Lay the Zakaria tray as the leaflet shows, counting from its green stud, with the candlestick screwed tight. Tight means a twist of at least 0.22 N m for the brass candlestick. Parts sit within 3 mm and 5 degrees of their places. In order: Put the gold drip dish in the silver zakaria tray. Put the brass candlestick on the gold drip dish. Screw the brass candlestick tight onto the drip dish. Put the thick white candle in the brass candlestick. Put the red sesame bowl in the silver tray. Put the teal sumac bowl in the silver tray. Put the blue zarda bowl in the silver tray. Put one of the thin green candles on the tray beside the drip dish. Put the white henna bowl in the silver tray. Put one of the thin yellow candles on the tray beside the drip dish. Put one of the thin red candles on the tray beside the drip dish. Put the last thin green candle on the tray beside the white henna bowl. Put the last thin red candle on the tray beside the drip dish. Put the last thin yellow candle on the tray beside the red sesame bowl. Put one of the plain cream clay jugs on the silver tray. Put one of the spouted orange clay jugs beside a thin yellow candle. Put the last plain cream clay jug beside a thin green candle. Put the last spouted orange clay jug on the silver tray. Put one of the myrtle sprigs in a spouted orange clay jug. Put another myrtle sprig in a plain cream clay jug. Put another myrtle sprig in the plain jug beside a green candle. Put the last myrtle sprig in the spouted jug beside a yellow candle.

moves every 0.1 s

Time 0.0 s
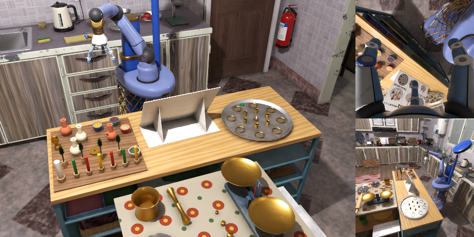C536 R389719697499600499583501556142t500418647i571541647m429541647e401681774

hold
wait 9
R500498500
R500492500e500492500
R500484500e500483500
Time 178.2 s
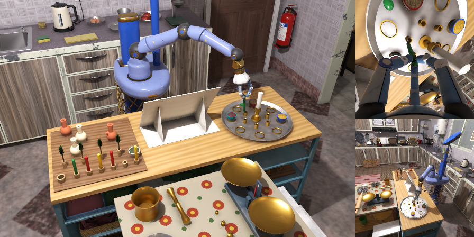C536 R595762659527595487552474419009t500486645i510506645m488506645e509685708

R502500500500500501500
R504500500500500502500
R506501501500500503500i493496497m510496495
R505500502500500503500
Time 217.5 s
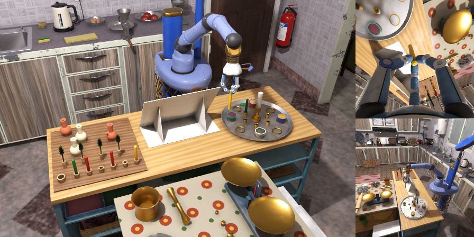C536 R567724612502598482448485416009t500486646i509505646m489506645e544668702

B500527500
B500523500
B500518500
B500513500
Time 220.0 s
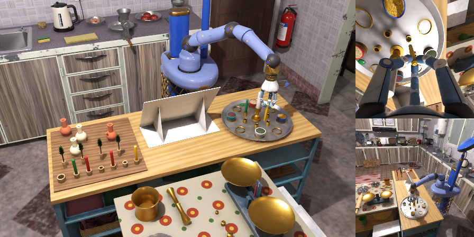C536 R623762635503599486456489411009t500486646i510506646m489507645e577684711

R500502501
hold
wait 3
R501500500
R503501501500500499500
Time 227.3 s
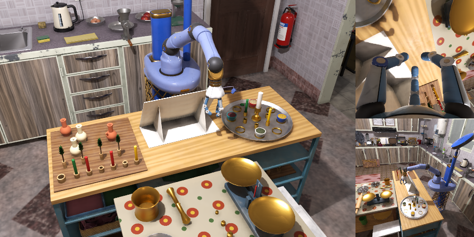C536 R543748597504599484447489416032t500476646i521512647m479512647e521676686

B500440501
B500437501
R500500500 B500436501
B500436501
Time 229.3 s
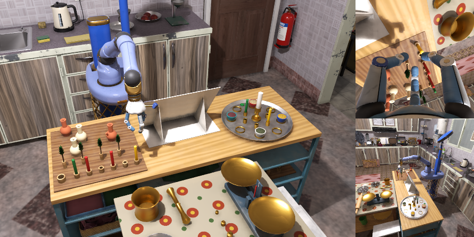C536 R452748566505599484448489416032t500476646i521512647m479512647e429676655

hold
hold
hold
hold
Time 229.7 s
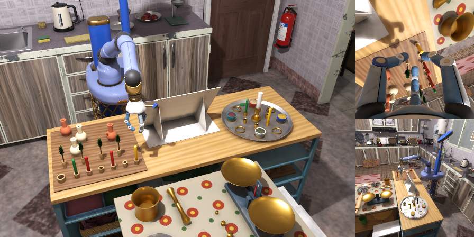C536 R452748566505599484448489416032t500476646i521512647m479512647e430676655

R492500496
R483501490500501500500
R474503484500502500500
R468504481500502500500
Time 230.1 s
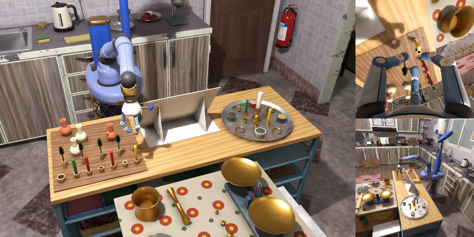C536 R446749563504599484446489416032t500476646i521512647m479512647e427678652

R464505478500503499500
R461508477499503499500
R460512476499503500500
R463515478
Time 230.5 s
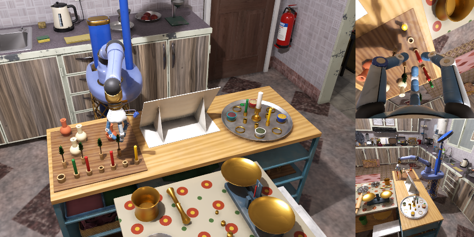C536 R429753553504599484443489419032t500476646i521512647m479512647e418684644

R472519483500502500500
R481519489
R491515494499501500500
R497511498
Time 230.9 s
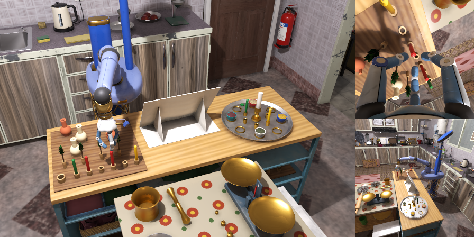C536 R420760548504599484441489420032t500476646i521512647m479512647e413691639

R500506500
hold
hold
hold
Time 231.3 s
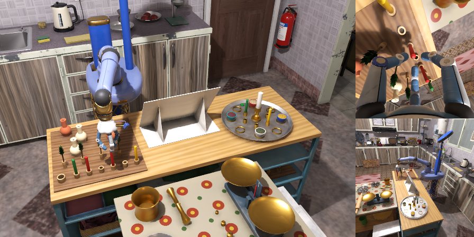C536 R420762548504598483441489420032t500476646i521512647m479512647e413691639

R500510501
R500519501
R500518500
R500511500
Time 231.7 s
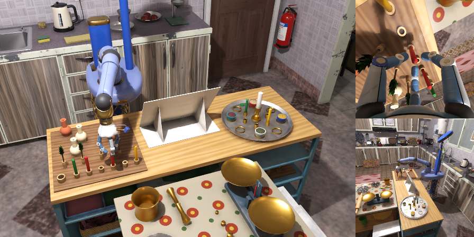C536 R420768548504599483441489420032t500476646i521512647m479512647e414692639

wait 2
R500500500
hold
Rt500502501i498499500m503498500
Rt500507501i493496500m507495500
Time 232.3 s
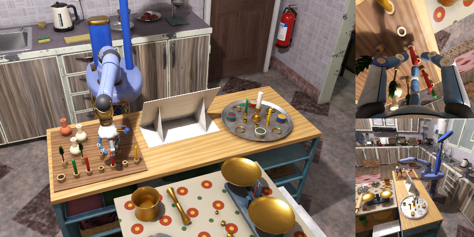C536 R420769548504598483441489420030t500477647i520512647m481512647e414693639

Ri494497500m505497500
Rt500504498i494496497m506496497
Rt500503500i498499500m502499500
Rt500505500i496498500m504498500
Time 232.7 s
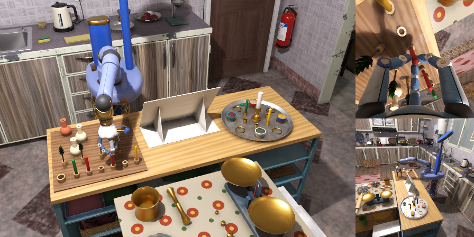C536 R420769548504598483441489420016t500484646i514508646m486508646e414693639

Rt500503500i498499501m502499501
Rt500501500i499499500m501500500
Rt500503498i496498498m504497498
Rt500507497i492495496m508495496
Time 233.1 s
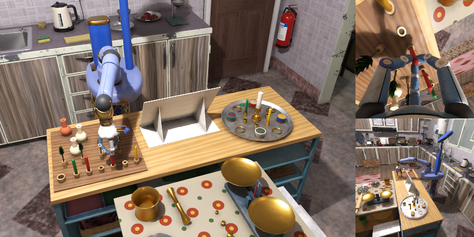C536 R420769548504598483441489420011t500487646i512507646m488507646e414693639

Rt500509496i490494494m511494494
hold
hold
R500493500
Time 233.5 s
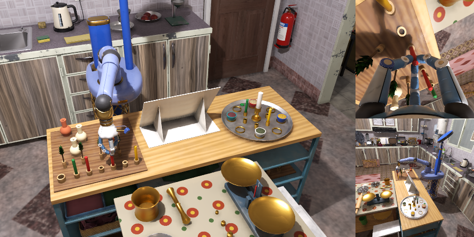C536 R420769548504599483441489420009t500488646i511507645m489506646e414693639

R500484501
R502474502
R506466505
R516462512
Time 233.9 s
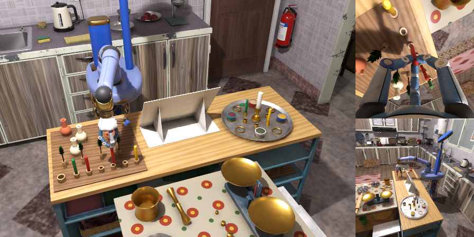C536 R422757549504598483441489420009t500488646i511506645m489506646e414689641

R525460519501500500500
R530460524
R532461524
R533462525502500500500
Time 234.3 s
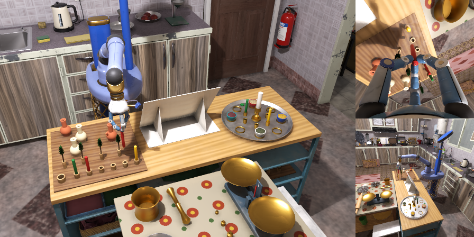C536 R435740559504599483441489420009t500488646i511506645m489506646e420678649

R533464526
R535467527
R537471529501500501500
R540478530e518491519
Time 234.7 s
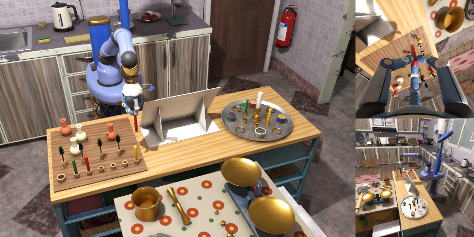C536 R451726571503599485441490420009t500488646i511506645m489506646e426671658

R542483531502500500500e519494519
R541486531
R538486529
R531488524
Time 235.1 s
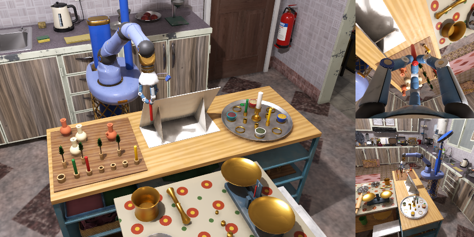C536 R468720584503599486441490420009t500488646i511506645m489506646e433668666

R524492519501499500500
R513496510
R504498503501500500500
hold
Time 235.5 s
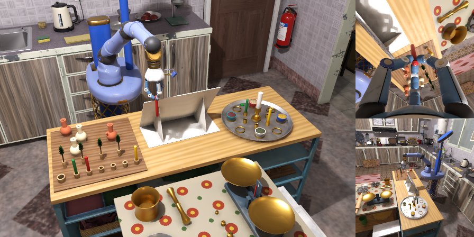C536 R473718588503599487442491419009t500488646i511506645m489506646e435668668

hold
Ri492495496
hold
B500501500
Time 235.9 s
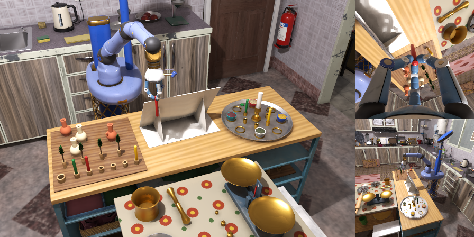C536 R473718587503599487442491419009t500488646i511507645m489506646e435668668

B500505500
R500500500 B500510500
B500516500
B500521500
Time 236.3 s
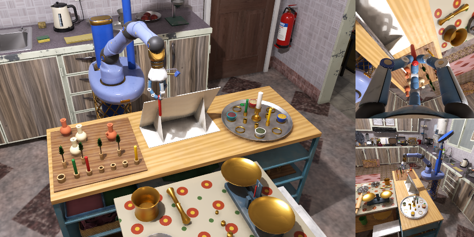C536 R478718589503599487442491419009t500488646i511507645m489506646e439668669

B500526500
B500531500
B500535500
B500539501
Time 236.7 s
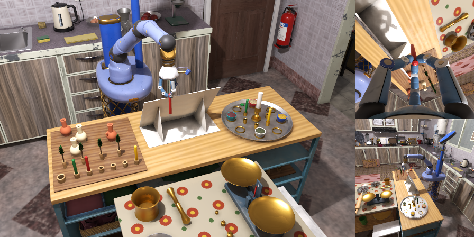C536 R491718594503599487442491419009t500488646i511507645m489506646e451668674

B500543501
B500547500
B500550500
B500552500
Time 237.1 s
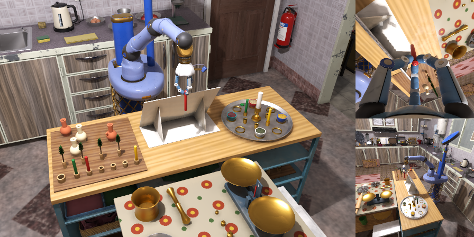C536 R511718601503599487442491419009t500488646i511507645m489506646e470668680

B500552501
B500554501
B500554500
B500554500
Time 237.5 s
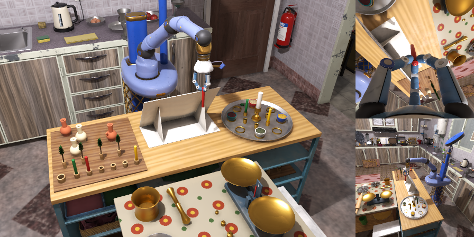C536 R533718608503599487442491419009t500488646i511507645m489506646e492668688

B500553501
B500551501
B500550500
B500547500
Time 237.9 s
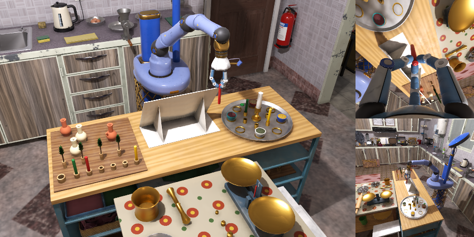C536 R554718616503599487442491419009t500488646i511507645m489506646e513668695

B500545500
B500540500
B500536500
B500533500
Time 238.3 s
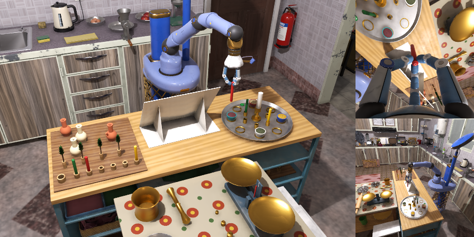C536 R570718621503599487442491419009t500488646i511507645m489506646e530668701

B500528501
B500523501
B500518500
B500512500
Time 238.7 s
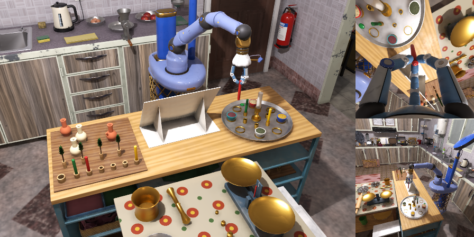C536 R579718625503599487442491419009t500488646i511507645m489506646e540668705

Ri493495496m510496494 B500506500
hold
hold
hold
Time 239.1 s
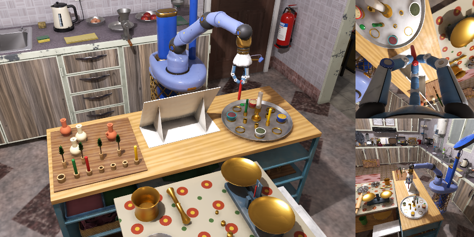C536 R580718625503599487442491419009t500488646i512506645m490507645e541668705

hold
R500501507
R502503516
R504505527
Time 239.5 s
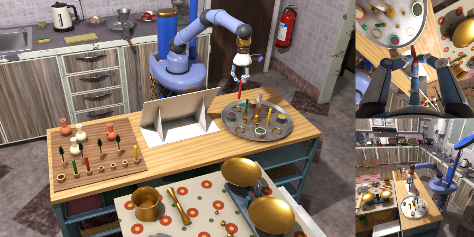C536 R580719630503599487442491419009t500488646i512506645m490507645e541665709

R506507535
R511510542501500500500
R516514546
R522518544501500501500
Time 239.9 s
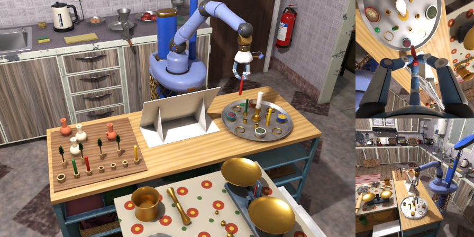C536 R586725648504599487442492419009t500488646i512506645m490507645e540657723

R527520539i491496496m509495496
R534524530502501501500
R540526521
R544526510
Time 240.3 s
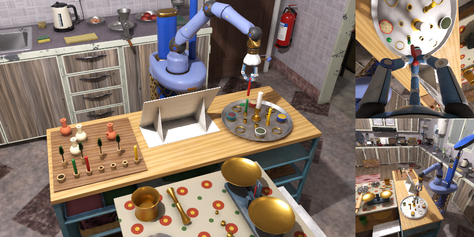C536 R602735659502599489441492419009t500488646i511507646m489507646e546659728

R546527502
R546527495
R544527489501500499500
R536532488
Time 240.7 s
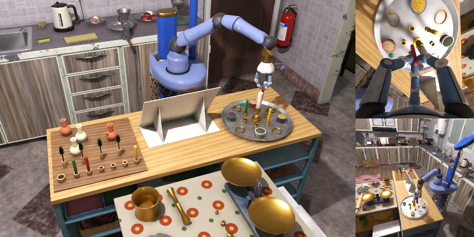C536 R621747657502600490441493419009t500488646i511507646m490507646e559675721

R526537490
R514534494
R505527497
R501517498
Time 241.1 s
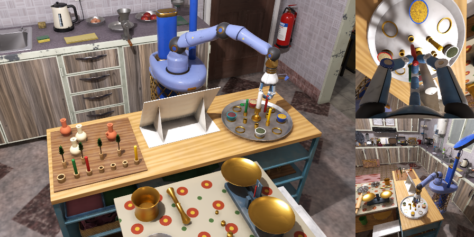C536 R626761655502600490441494419009t500488646i511507646m490507646e565687716

R500507499
R500502500
R500500500
hold
hold
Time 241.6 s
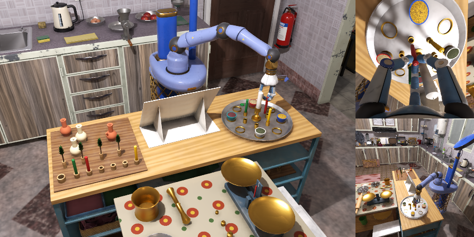C536 R627762655503599490441494419009t500488646i511507646m490507646e565687716

hold
R500500500
R503500500
R505501501
R506501501
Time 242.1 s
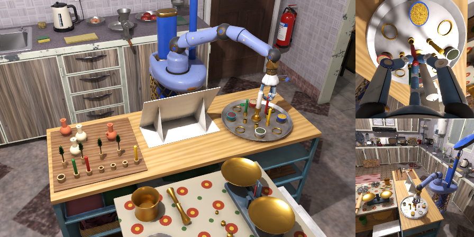C536 R628763655503599490441494419009t500488646i511507646m490507646e566688715

R505501501499500500500
R505501500
R505501501
R505501501
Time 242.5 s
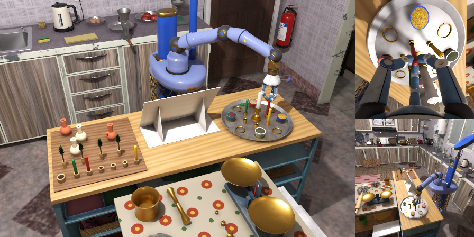C536 R630763656503599489441493419009t500488646i511507646m490507646e567691715

R503501500
R501501499
R500502500
R500504500
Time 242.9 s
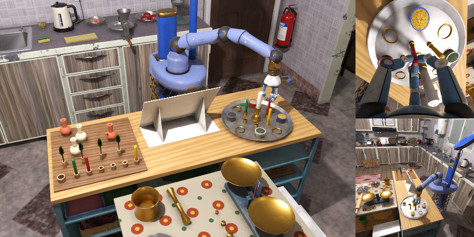C536 R631764656503599489441493419009t500488646i511507646m490507646e567692715

R501505500
R500505500
R500505500
R500505500
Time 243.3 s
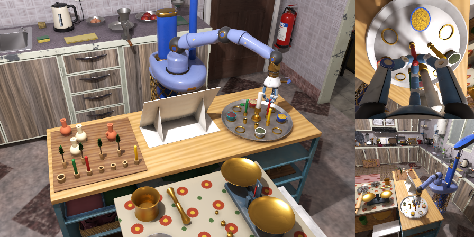C536 R631766655503599489441493419009t500488646i511507646m490507646e568693714

R499505500
R499505500
R500505500
R500505500
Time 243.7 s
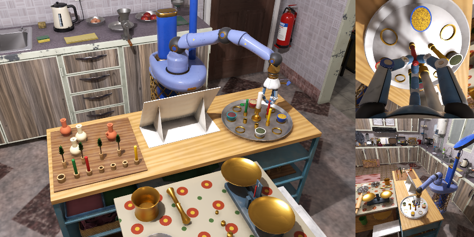C536 R631769655503599489441493419009t500488646i511507646m490507646e568693714

R500505500
R500505500
R500505500
R500504500
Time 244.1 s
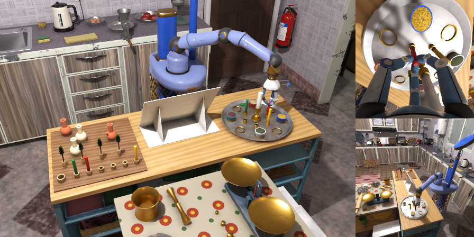C536 R631771655503599489441493419009t500488646i512507646m490507646e568694714

R500499500
R500499500
hold
Ri490495495m509495495
